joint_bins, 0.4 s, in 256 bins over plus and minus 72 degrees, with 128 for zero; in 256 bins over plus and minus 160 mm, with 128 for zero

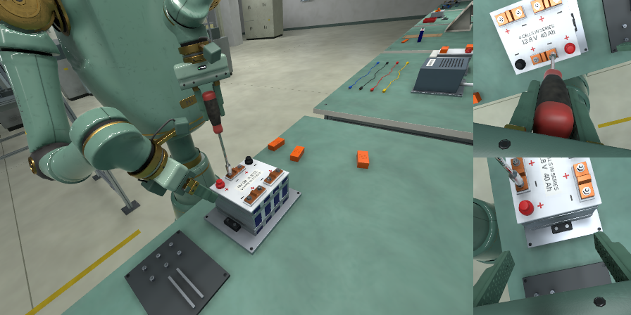R joints 6 20 -9 115 98 -128 -17, 346 -170 200, 1 50 -86, 100 -1 0, 94. L joints 116 -4 -121 114 -98 61 -118, 293 -36 312, 8 -1 -100, -52 -85 -3, 29. Torso joints 516. Base. Camera 680 -335 504, -61 55 -57, 73 66 -15

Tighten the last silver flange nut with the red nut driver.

128 128 128 128 128 128 128 218 124 129 131 127 123 134 206 46 128 128 128 128
